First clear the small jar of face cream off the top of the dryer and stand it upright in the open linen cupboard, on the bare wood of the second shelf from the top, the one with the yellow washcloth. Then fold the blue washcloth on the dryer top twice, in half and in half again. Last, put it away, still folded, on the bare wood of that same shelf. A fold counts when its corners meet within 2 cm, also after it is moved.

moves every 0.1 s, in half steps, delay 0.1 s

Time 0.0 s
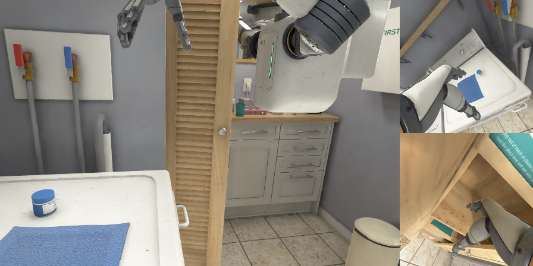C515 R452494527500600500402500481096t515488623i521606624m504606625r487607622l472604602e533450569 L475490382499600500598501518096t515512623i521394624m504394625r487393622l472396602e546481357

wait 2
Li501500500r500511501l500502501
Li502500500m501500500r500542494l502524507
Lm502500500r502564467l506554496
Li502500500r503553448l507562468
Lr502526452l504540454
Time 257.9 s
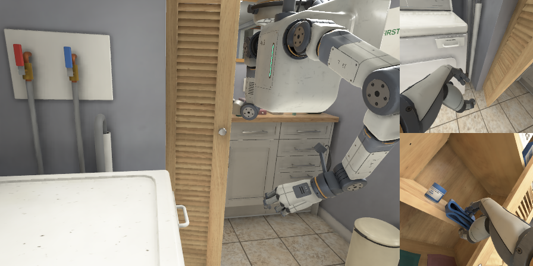C515 R440538552420558510442419508034t515525624i524573625m506574625r490540565l479539559e555546526 L559599419488579561598500519046t515483624i524423625m506423625r490460566l479461560e582507359

R498492502496500470500t500501501i500495500m500495500l500500501e464498505
R496490502495502468500t500501501i500495500m500495500e462492521
R494488502495502466500t500503500i500497500m500496499r500500499
R494490502495500466500t500510498i499494499m500493498r500500497l500500498
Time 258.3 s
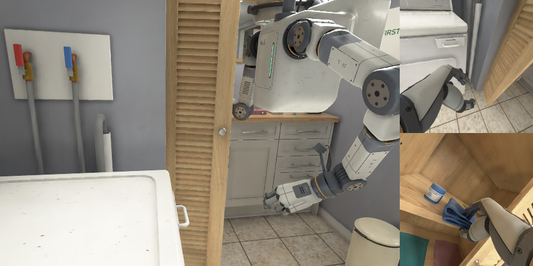C515 R440536551434575508426433510027t515527624i524569626m506569626r490540566l479539560e546546525 L559599419488579561598500519046t515483624i524423625m506423625r490460566l479461560e582507359

R494490502495500464500t501515496i499492498m500491497l501500497
R492490503495500464500t501512497r500500497
R494492500495500464500t500507498r500500497l501501497
R494494500495500464500t500501499i500497499m499496499
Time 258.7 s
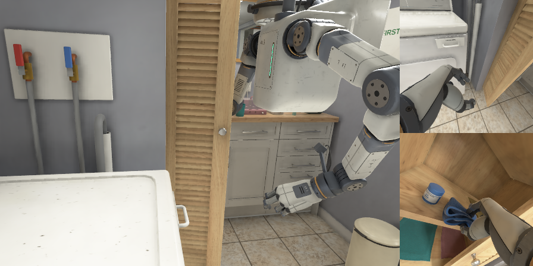C515 R439534552455589505412455512013t516537623i524564625m507565625r490540563l479539557e534542531 L559599419488579561598500519046t515483624i524423625m506423625r490460566l479461560e582507360

R496496500497500466500t500499500i500498500r500500497l500500498
R496496500497500468500t500499500i500499500m500498500r500500497l500500498
R496496500496500470500t500499500r499501498l500501498
R496496500496500472500t500499500i500501500m500499500r499501500l500501500
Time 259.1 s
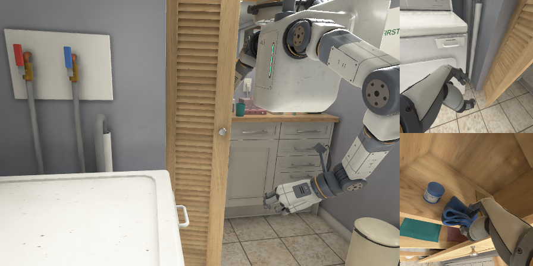C515 R439533552479598503403479513015t516533623i523563625m506563624r491540560l479540554e522535537 L559599419488579561598500519046t515483624i524423625m506423625r490460566l479461560e582507360

R496496500496500474500r500501502l500500502
R498498500497500484500r500500503
Rm500500501l500499502
Rt500500501r500499502l500499502
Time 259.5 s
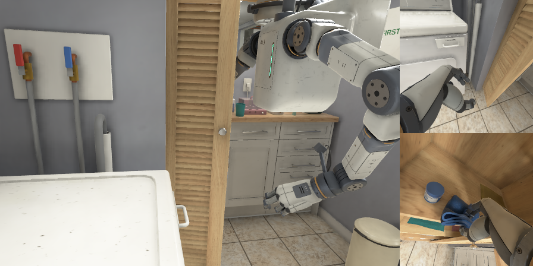C515 R439532552496600500401496513017t515531624i523564625m506563625r490541561l478540555e515529540 L559599419489579561598500519046t515483624i524423625m506423625r490460566l479461560e582507360

Rr500500502
Rr500500502
Rm500499500l501500501
Rt500503499i500499500m500498499
Rt500508498i500497500m500496499
Rt501513496i499494499m500494498r500500497l500501498
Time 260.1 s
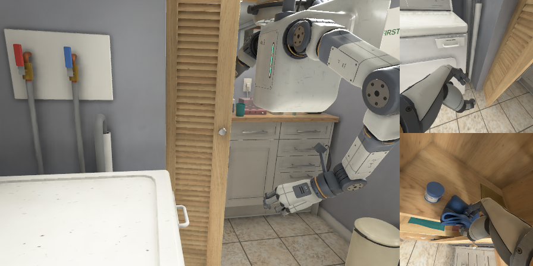C515 R439532552496600500401496513018t515530625i523564625m506563625r490541564l479539558e515529540 L559599419489579561598500519046t515483624i524423625m506423625r490460566l479461560e582507360

Rt501514496i499494499m500493498
Ri499494498m499493497l501500498
Rr500500497l501501498
Ri500494498l500501498
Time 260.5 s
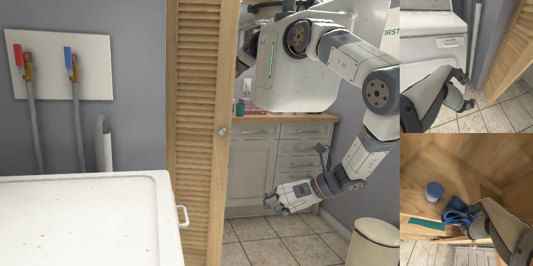C515 R439532552496600500401496513010t515536623i523561625m506562625r490541561l479540556e515529540 L559599419489579561598500519046t515483624i524423625m506423625r490460566l479461560e582507360

Rt501510497r500500497l500500498
R498500502r500501497l500500498
R498496500l500501498
R498490500502498504500t501510497l500501498
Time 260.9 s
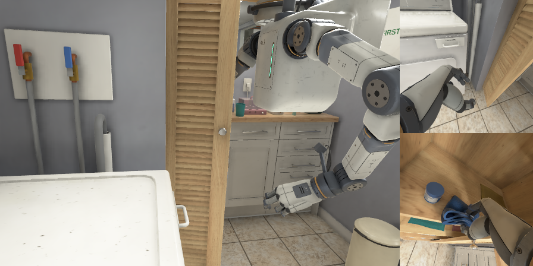C515 R439532552496600500401496513009t515536623i524560624m506561625r490541557l479541553e514528540 L559599419489579561598500519046t515483624i524423625m506423625r490460566l479461560e582507360

R494478500503498510500m500493498r499501499
R492466501501498514500
R488456501502498520500t501510497r499501499
R486452501502498524500i499494499r500501499
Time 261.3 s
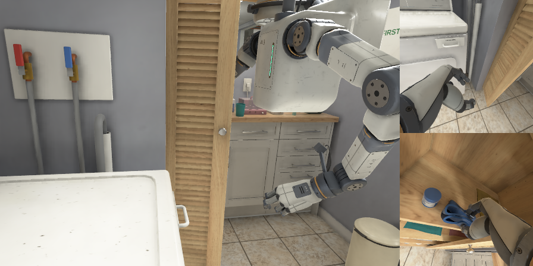C515 R437526552488599501401488511008t516537623i524561625m506561625r490542557l478542551e514528540 L559599419489579561598500519046t515483624i524423625m506423625r490460566l479461560e582507360

R480452500502496528500
R472456498503494532500m500493497
R468458499503494534500t501510497i499493498m500492497
R466460499503496534500
